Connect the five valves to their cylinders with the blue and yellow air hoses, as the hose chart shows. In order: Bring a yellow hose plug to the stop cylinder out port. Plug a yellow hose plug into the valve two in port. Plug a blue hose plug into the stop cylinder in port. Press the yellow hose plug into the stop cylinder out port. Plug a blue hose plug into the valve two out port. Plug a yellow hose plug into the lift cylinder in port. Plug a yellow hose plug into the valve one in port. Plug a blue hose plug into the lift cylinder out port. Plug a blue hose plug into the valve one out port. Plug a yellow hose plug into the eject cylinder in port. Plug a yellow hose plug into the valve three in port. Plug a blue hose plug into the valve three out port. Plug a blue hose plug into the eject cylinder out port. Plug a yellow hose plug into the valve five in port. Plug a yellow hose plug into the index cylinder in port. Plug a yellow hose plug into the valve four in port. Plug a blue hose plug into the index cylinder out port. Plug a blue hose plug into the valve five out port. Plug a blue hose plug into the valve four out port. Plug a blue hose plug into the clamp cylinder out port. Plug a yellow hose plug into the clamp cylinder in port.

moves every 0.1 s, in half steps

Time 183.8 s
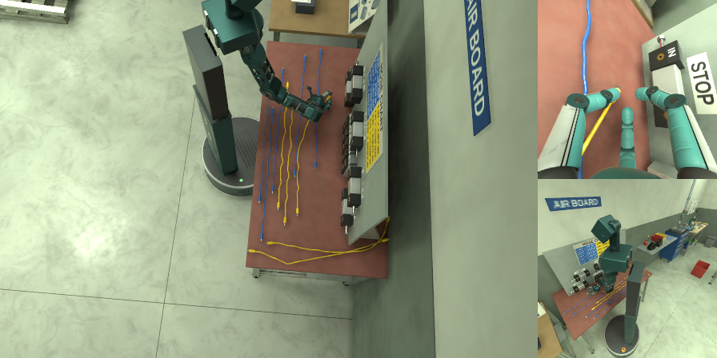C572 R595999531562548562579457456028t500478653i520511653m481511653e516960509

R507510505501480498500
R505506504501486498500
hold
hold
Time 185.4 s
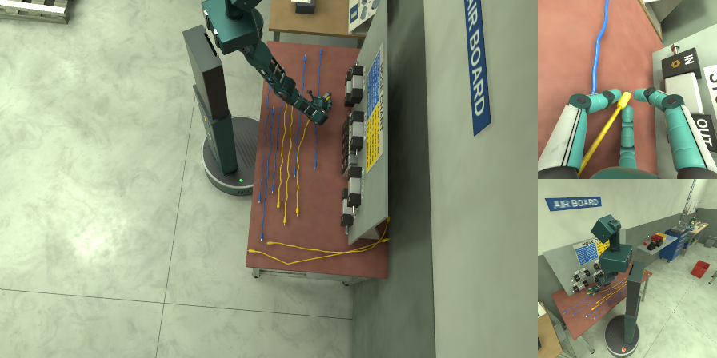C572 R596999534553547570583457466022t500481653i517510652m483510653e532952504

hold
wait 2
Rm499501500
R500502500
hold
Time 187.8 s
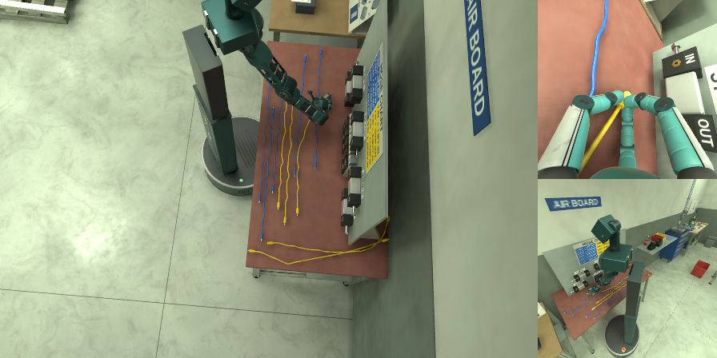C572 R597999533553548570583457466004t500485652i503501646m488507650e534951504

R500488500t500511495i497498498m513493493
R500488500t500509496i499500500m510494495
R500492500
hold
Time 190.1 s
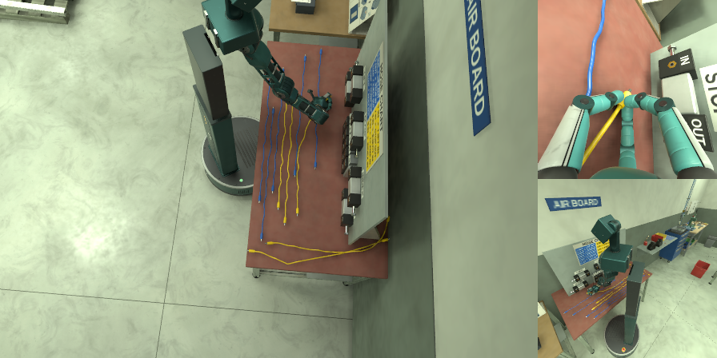C572 R597999533554547570583457465005t500485652i503502647m488507651e530954505

R499492497500512500500
R500488496500518500500
R498486495500522500500
R498484495500524500500
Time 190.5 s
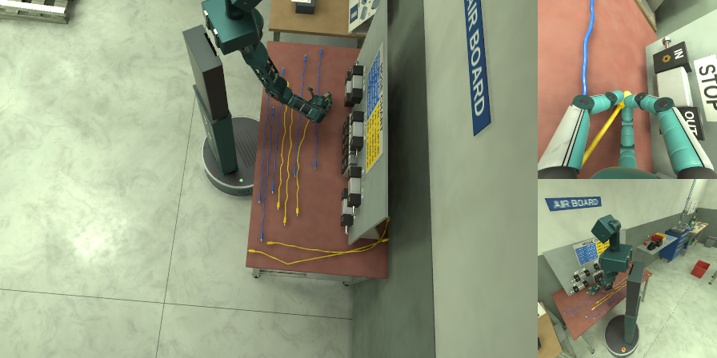C572 R597999532561548563579457456005t500485652i503502647m488507651e521959508

R498484495500526500500
R498484493500526500500
R498484493500526500500
R498484493500526500500
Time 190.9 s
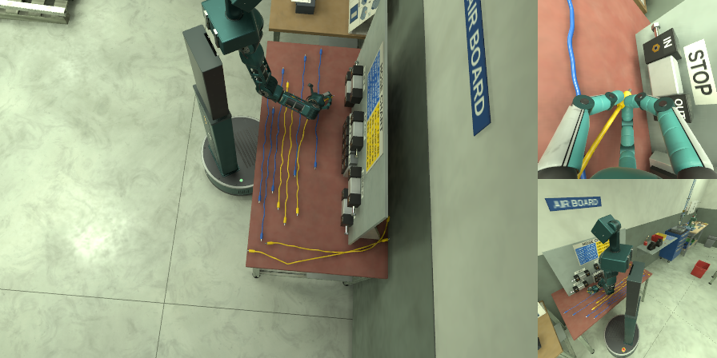C572 R597999531570549552571457444005t500485652i503502647m488507651e510963512

R498484495500526500500
R498486495501524498500
R500486496501522498500
R500488496500520500500
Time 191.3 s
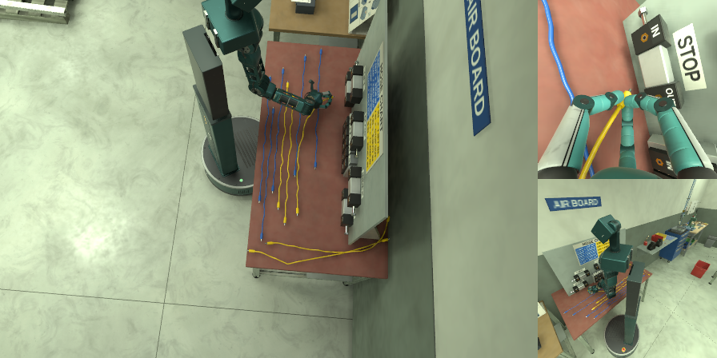C572 R597999529579549537558457431005t500485652i503502647m488507651e501964516

R500492496498514499500
R499496497498510499500
hold
hold
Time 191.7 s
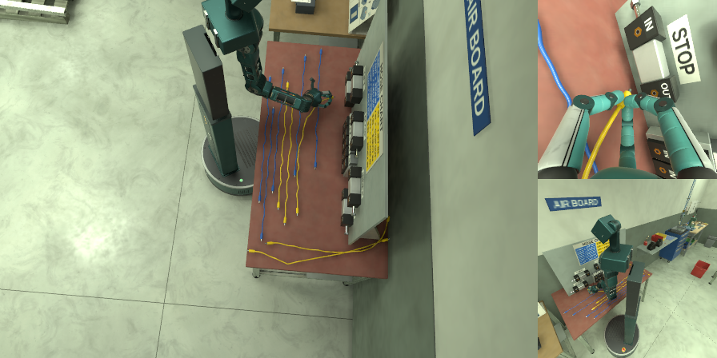C572 R597999528582549530552457427005t500485652i503502647m488507651e498965517

hold
R503498499500502500500
R505496498500506500500
R508496497501512498500
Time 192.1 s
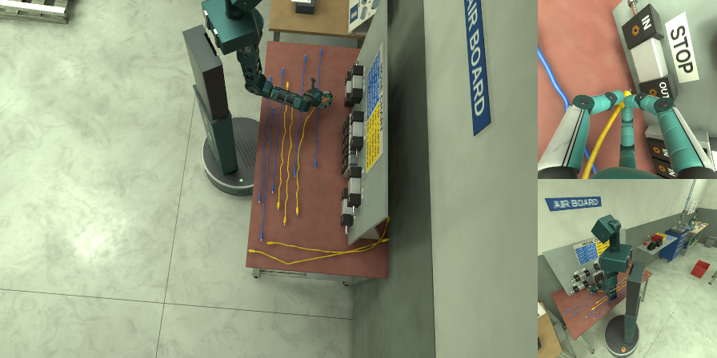C572 R598999528583549527550457425005t500485652i503502647m488507651e497965517

R510494495501518498500
R516492493501522498500
R518490492501526498500m511493493
R520488493501528498500
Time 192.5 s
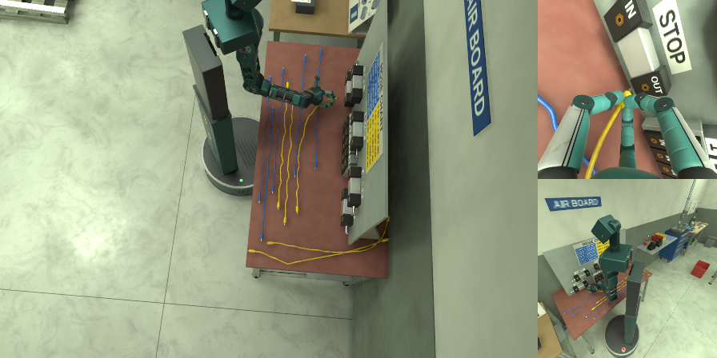C572 R601999526587548513536456418005t500485652i503502646m488507651e495965518

R518488492501526498500
R517490494501524498500
R513492494501522498500
R510492495499516497500
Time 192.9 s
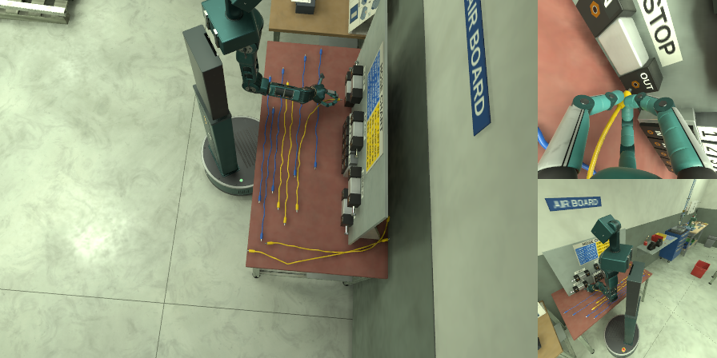C572 R605999524589546498521456412005t500485652i503502646m488507651e493965519

R508496497499510497500
hold
hold
R500498500
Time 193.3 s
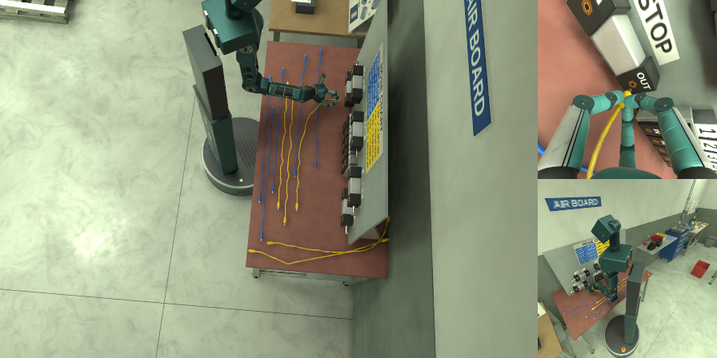C572 R605999524589546496518456412004t500485652i503502646m488507651e493965519

hold
R500500500
R504504501
R508504501
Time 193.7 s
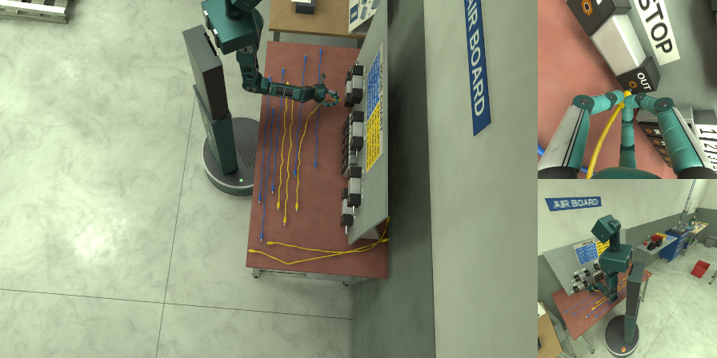C572 R606999524589546496518456412004t500485652i503502646m488507651e493965519

R512502503
R511500500
R509502499
R507502498
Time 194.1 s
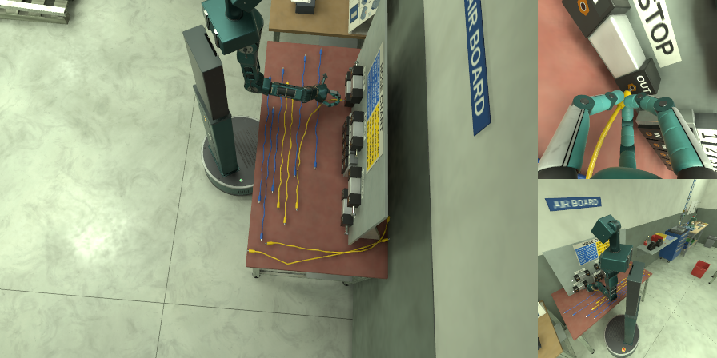C572 R608999524589546496518456412004t500485652i503502646m488507651e496965519

R506500500
R504498500
R504498500
R507498498
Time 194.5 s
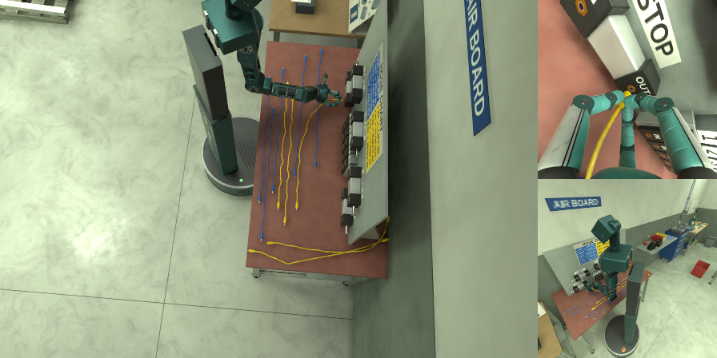C572 R609999524589546496519456412004t500485652i503502646m488507651e497965519

R509500499m511493493
R500500500t500511494i497498497m513492492
hold
Ri497499498
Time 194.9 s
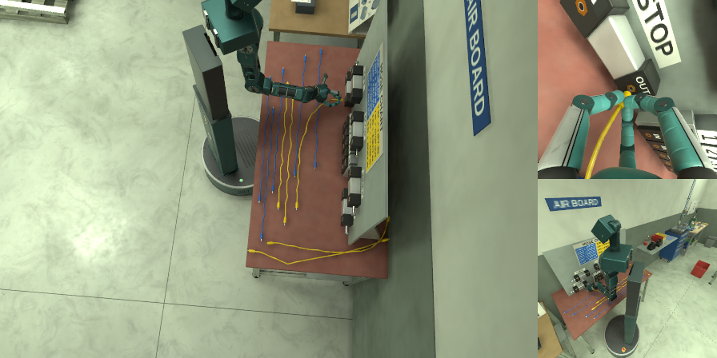C572 R609999524589546496518456412004t500485652i502501646m489507650e496965519

Rt500511495
hold
hold
Rt500509496i500500501m510493494
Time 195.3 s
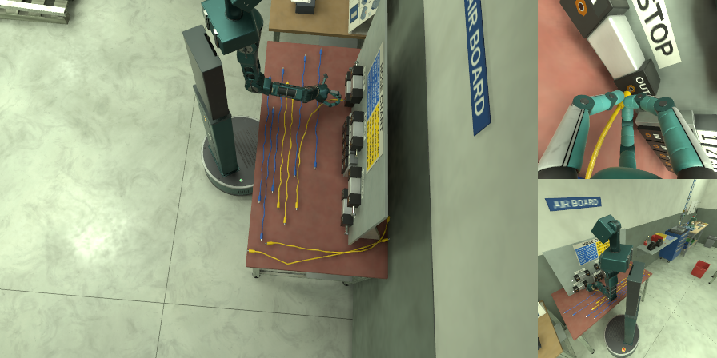C572 R609999524589546496518456412004t500485652i502501646m489507650e497965519

R503500499
R505500498m510493494
R507500498i498499499m511493494
Rt500511494i497498497m513492492
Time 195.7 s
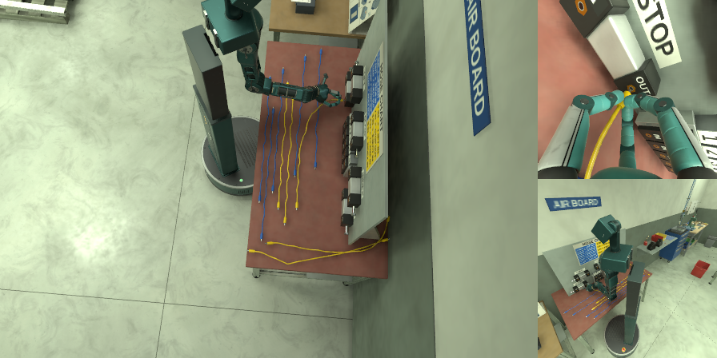C572 R609999524589546496519456412004t500485652i503502647m489507650e497965519

R507498498500500500500t500513493i495497496m514491491
R507500498i494497496m515490490
R504500500
Ri495497497m515490491
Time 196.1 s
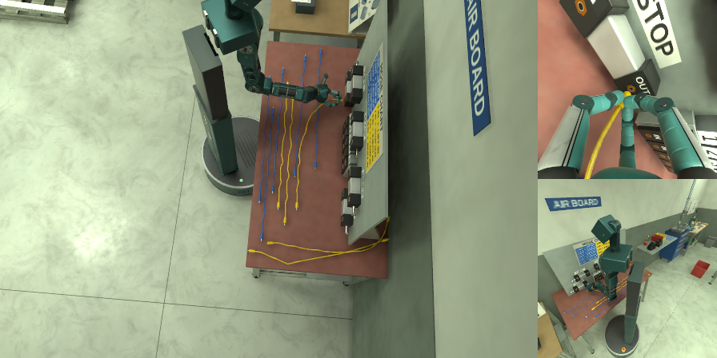C572 R609999524589546496519456412004t500486651i502501646m489507650e497965519

R504502500
R502500501
R502498501
R503498499
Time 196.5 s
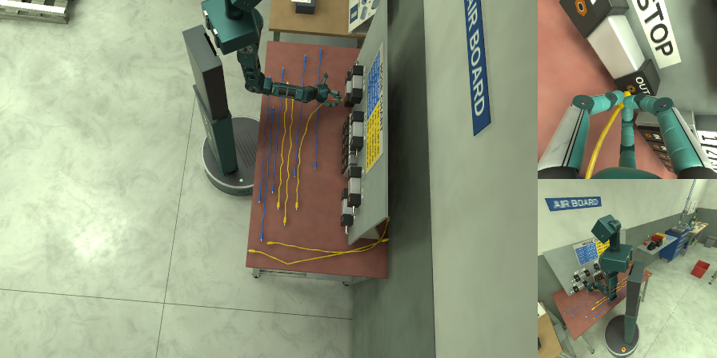C572 R609999524589546496519456412003t500486651i502501646m489507650e497965519

R499500497t500511495i497498498m514491492
R501502496t500513494i495498497m515490490
R504502500t500511495i498499498m513491492
R506500500t500509496i500501500m510493494
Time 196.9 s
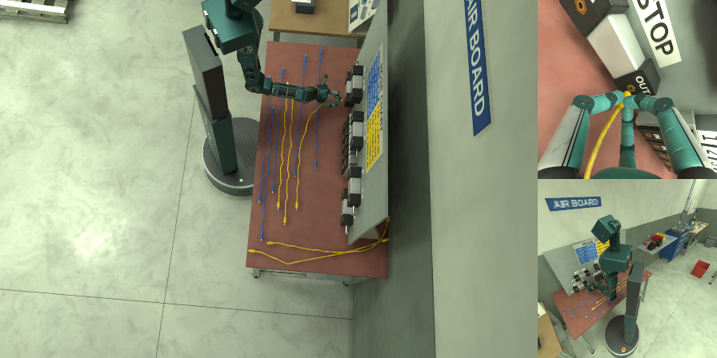C572 R609999524589546496519456412004t500485652i502501646m489507651e497965519

R507498498t500510495i499499499m512492493
Rt500512494i497498498m514491491
R507500498t500513493i495497497m515490490
R504502500m515490490
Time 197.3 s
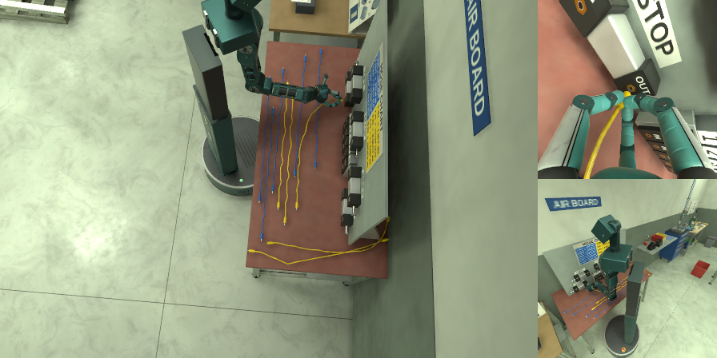C572 R609999524589546496519456412003t500486652i502501646m489506650e497965519

Rm515490490
Rm515490490
R502504501
Rm515490490
R503502503m515490490
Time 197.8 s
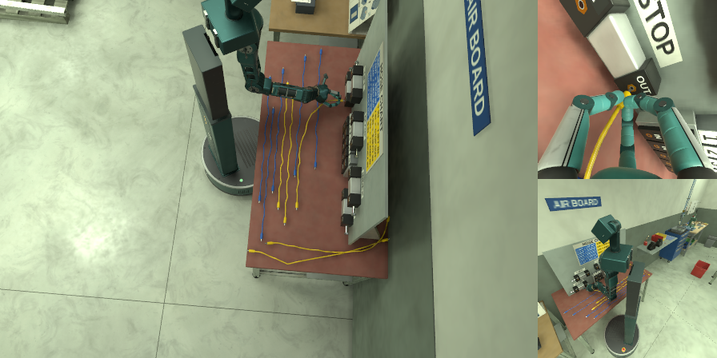C572 R609999524589546496519456412003t500486651i502501646m489506650e497965519

R500498504t500509496i501501500m510493494
R503496503t500510495i499500500m511492493
Rt500509496i501501501m510493494
R506500500i499500500m511492494
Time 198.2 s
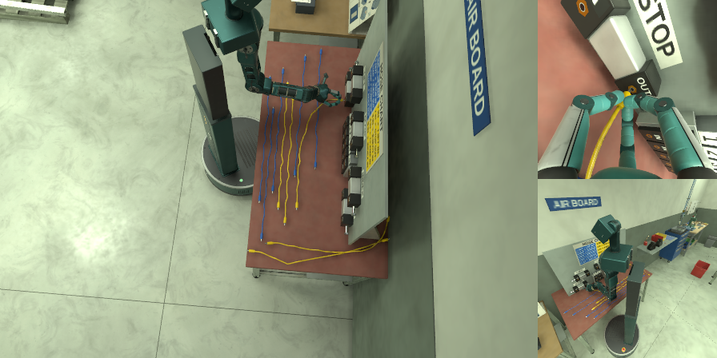C572 R609999524589546496519456412004t500485652i502501646m489507650e497965519

R507500498t500511495i498499499m513491492
Rt500513494i496498497m514490491
R507498498t500513493i495497497m515489490
R504496500m515489490
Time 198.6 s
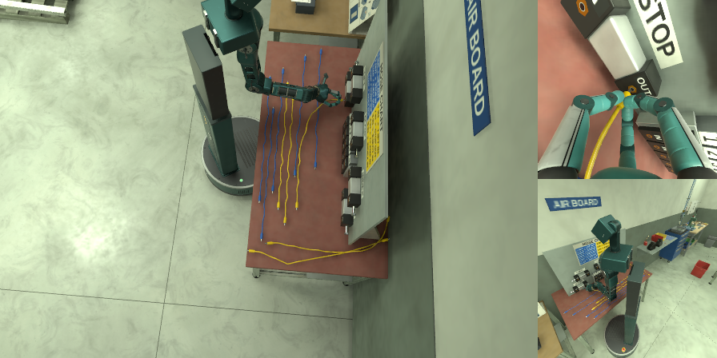C572 R609999524589546496519456412003t500486652i502501646m489507650e497965519

R504494501m515489490
R504502500m515489490
R507504498i496498497m515489490
Rm515489490
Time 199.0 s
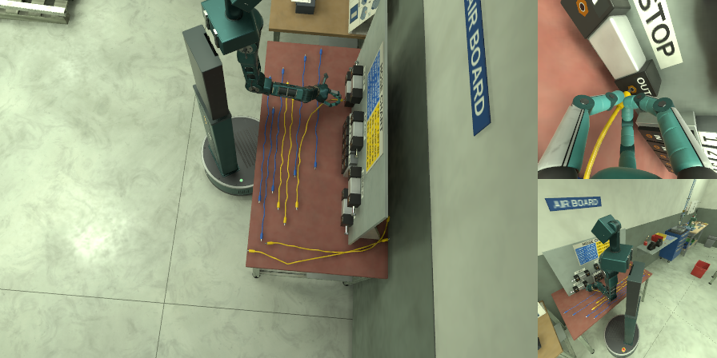C572 R609999524589546496519456412003t500486651i502501646m489506650e497965519

R509500499m515489490
R510500497m515489490
R509498499m515489490
R507496498m515489490
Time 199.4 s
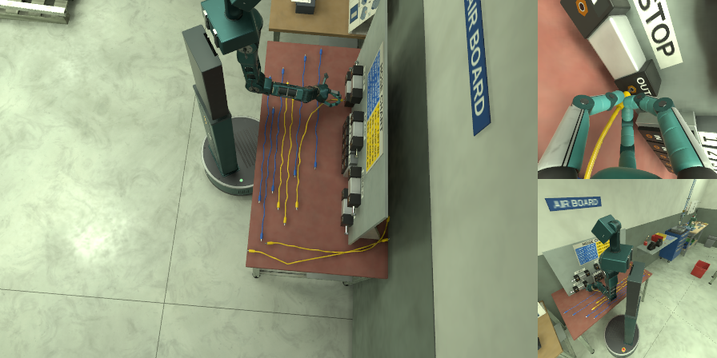C572 R609999524589546496519456412003t500486651i502501646m489506650e497965519

Rm515489490
Rm515489490
Rm515489490
Rm515489490
R510500497m515489490
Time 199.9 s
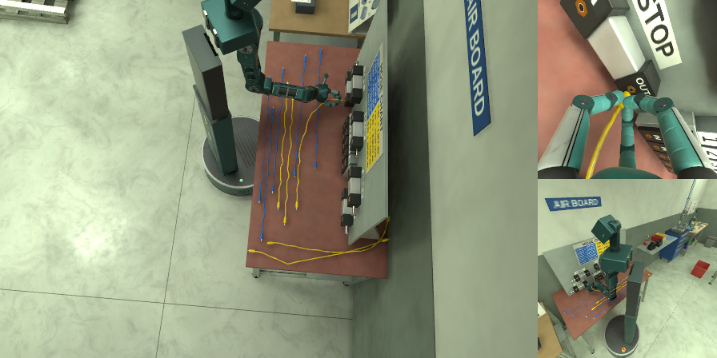C572 R609999524589546496519456412003t500486651i502501646m489506650e497965519

R507498498m515489490
R503496497i497498498m515489490
R505498498m515489490
R508500497m515489490
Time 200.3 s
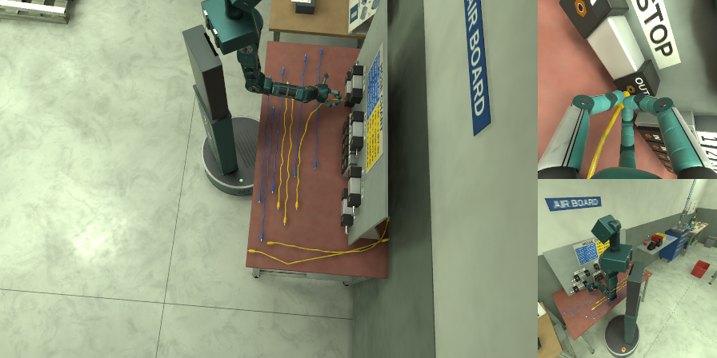C572 R609999524589546496519456412003t500486651i502501645m489506650e497965519

Rm515489490
R510498497m515489490
Rm515489490
R506498496m515488490
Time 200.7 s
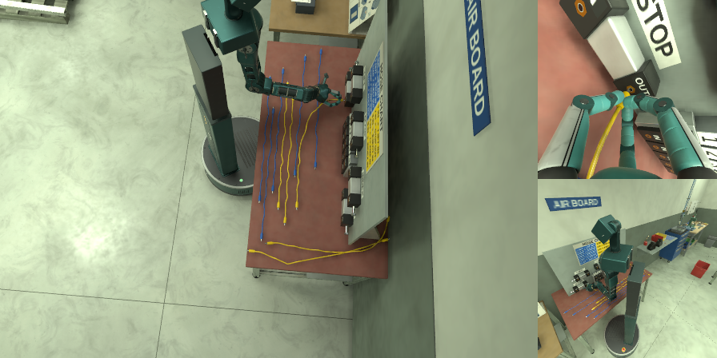C572 R609999524589546496519456412003t500486651i502501645m489506650e498965519

R504500495m515488490
R506500496m515488490
R508500497m515488490
R510498497m515488490
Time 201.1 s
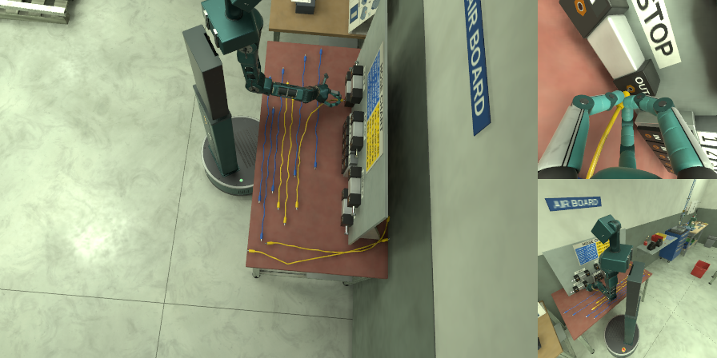C572 R609999524589546496519456412003t500486651i502501645m489506650e497965519

Rm514488490
Rt499513494m514488490
R507500494t499513494m514488490
Rt499513494m514488490
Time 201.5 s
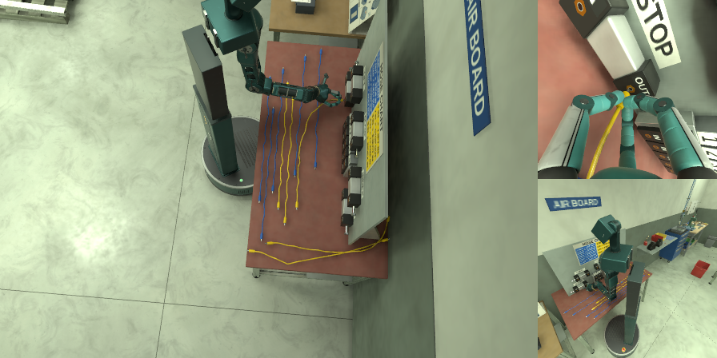C572 R609999523589546496519456412003t500486651i502501645m489506650e497965519

R508500497m514488490
Ri498498499m514488490
Rm514488490
Rm514488490
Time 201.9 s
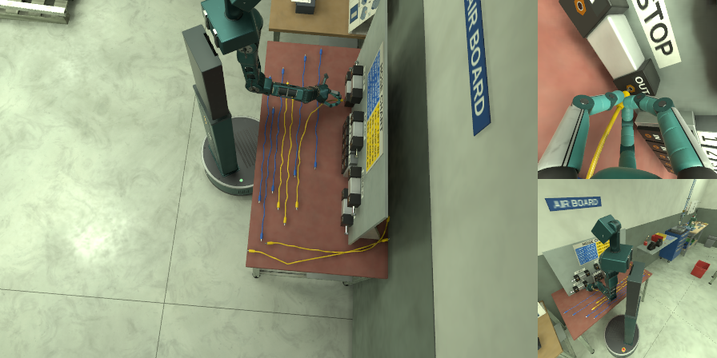C572 R609999523589546496519456412003t500486651i502501646m489506650e497965519

R506500496t499513493m514488489
R505502493t499513493m514488489
Rt499513493m514488489
R503504497t499513494m514488490
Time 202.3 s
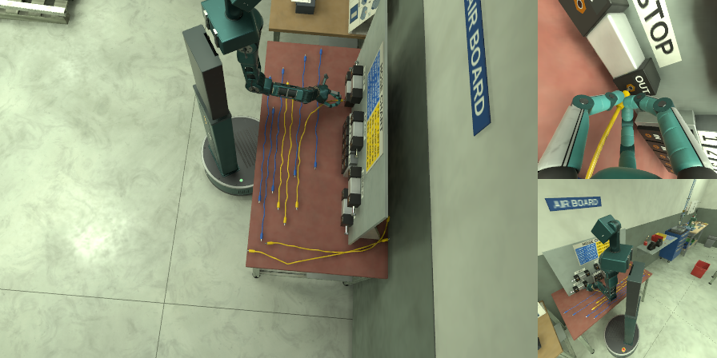C572 R609999523589546496519456412003t500486651i502501646m489506650e497965519

R503504499t499513494m514487490
Rt499513494m514487490
R502502501t499513493m514487489
R501502503t499513493m514487489
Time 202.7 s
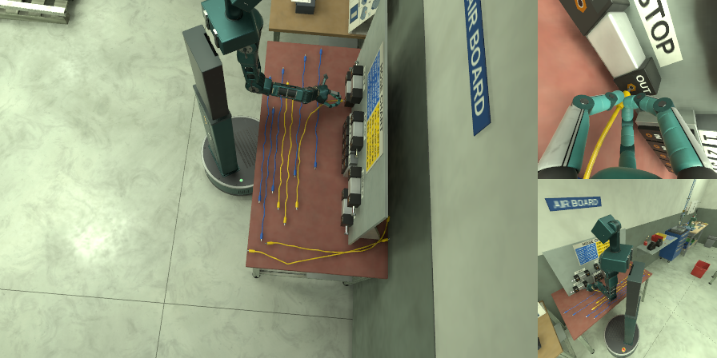C572 R609999523589546496519456412003t500485651i502501646m489506650e497965519

Rt499513493m514487489
R500502504t499513493m514487490
Rt499512494i500499499m512488491
R503500503t499511495i501500501m511489492
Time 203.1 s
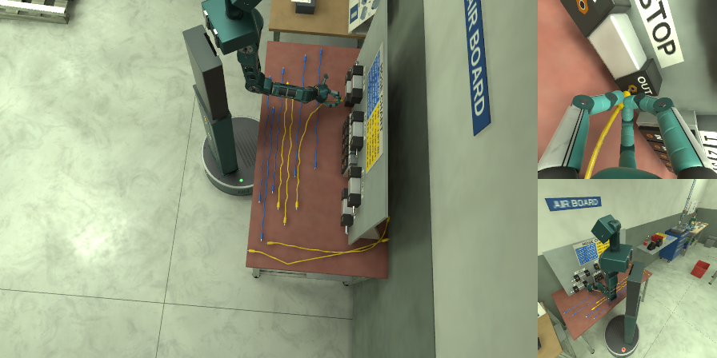C572 R609999524589546496519456412003t500486651i502501646m489506650e497965519

R506500500t499509496i503501502m509490494
R508498501t499510496i502501502m510490493
R509498499t499512494i499499499m511489492
R508498497t499513493i494497495m513488490
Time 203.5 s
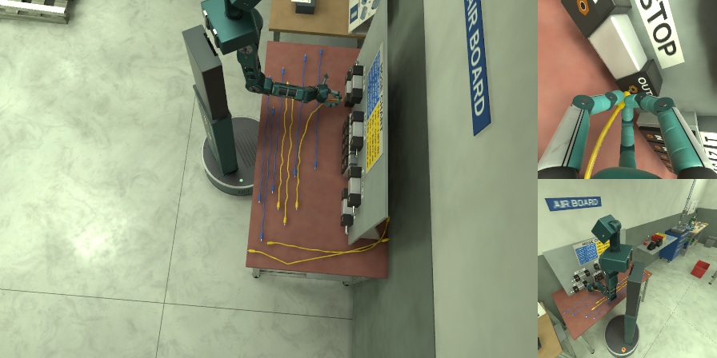C572 R609999524589546496519456412005t500485652i504502647m489506650e498965519

R505496498t499514493i493496495m514487490
R504496501t499513493i495497497m514487490
R505498504t499513493i497498498m514487490
R503498503t499514493m514487490
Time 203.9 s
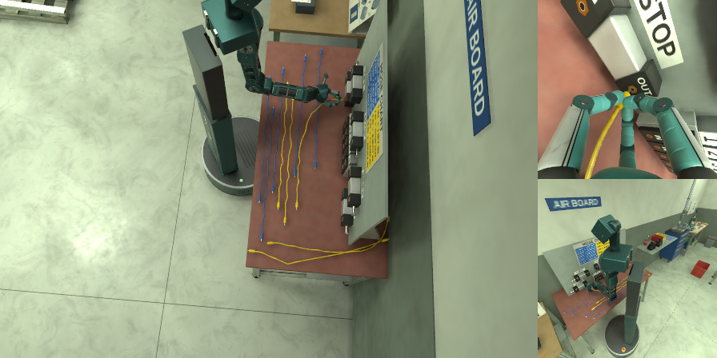C572 R609999524589546496519456412003t500486651i501501646m489506650e497965519

R502496501t499514493m514487490
R502496501t499514493m514487490
R501496503t499514493m514487489
R501498503t499514493m514487489
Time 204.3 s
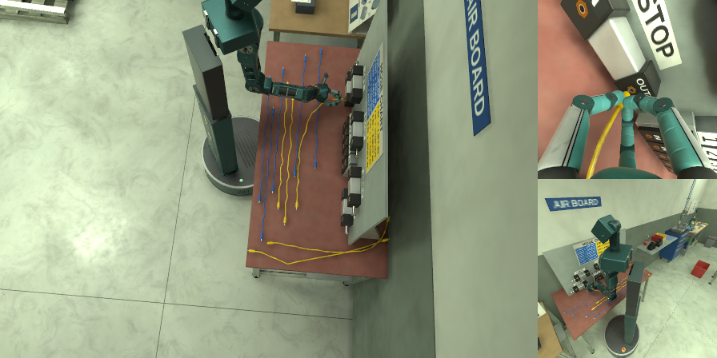C572 R609999525589546496519456412003t500486651i501501645m489506650e497965519

R503500499t499514493i498499499m514487490
R505502498t499510495i504502502m509490493
R507502498t499510495i503502502m510489493
Rt499512494i501500500m512488491
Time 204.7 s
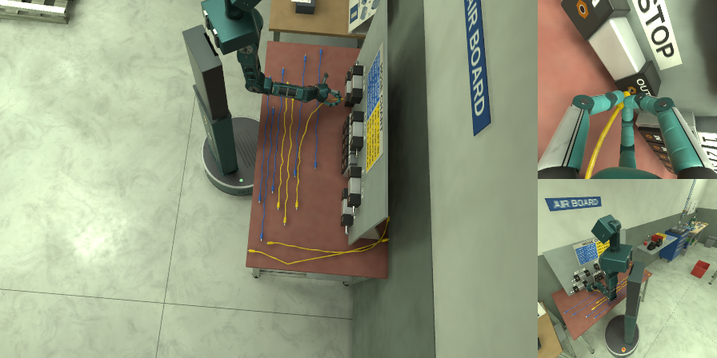C572 R609999525589546496519456412004t500485651i503502647m489506650e497965519

R507498498t499513493i494497496m514487490
R505496498t499514493i493496495m514487490
R503496497t499514493m514487490
R505502498t499514493i497498499m514487490
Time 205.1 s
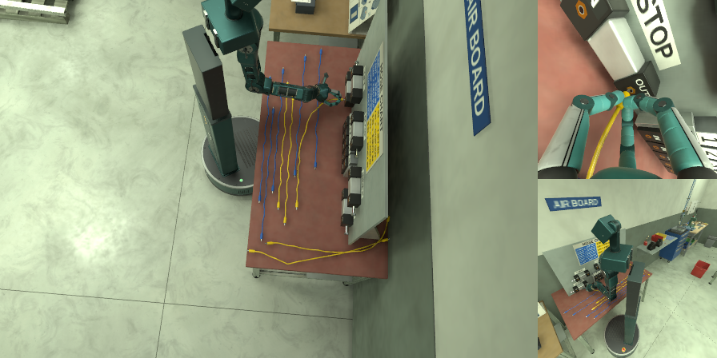C572 R609999524589546496519456412002t500486651i501501645m489506650e497965519

Rt499514493i498499499m514486490
R507500498t499514493m514486490
R509500499t499514493m514486489
Rt499514493m514486489
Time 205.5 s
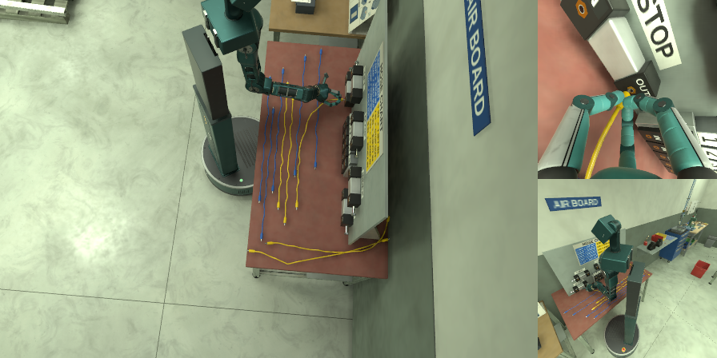C572 R609999524589546496519456412002t500486651i501501645m489506650e497965519

Rt499514493m514486489
R506496496t499514493m514486490
Rt499514493m514486490
R507500498t499514493m514486490
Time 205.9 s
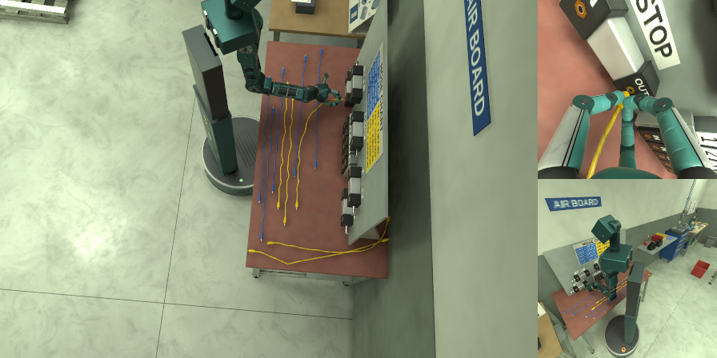C572 R609999524589546496519456412002t500486651i501501645m489506650e497965519

Rt499513493m514486489
R509500499t499513493i496498497m514487489
Rt499513493m514487489
R509500499t499513493m514487489
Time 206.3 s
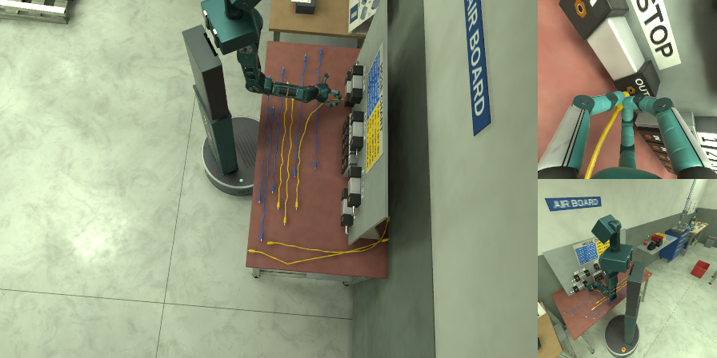C572 R609999524589546496519456412001t500487651i501500645m489506650e498965519

R512500498t499513494m514487490
R512500498500500500500t499512494m514487490
R511500500m515491491
R504502501501500503500t500510495i494497497
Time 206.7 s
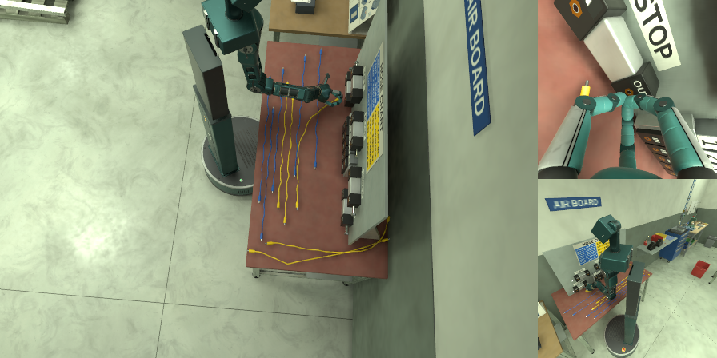C572 R611999524589546496519456412000t500490650i502501645m492505649e499965519

R500500500500500500500t500497502i509505507m496502503
Rt500498501i507504505m499501501
Rt500505498i500500501m506496497
Rt500512494i488493492m515492491
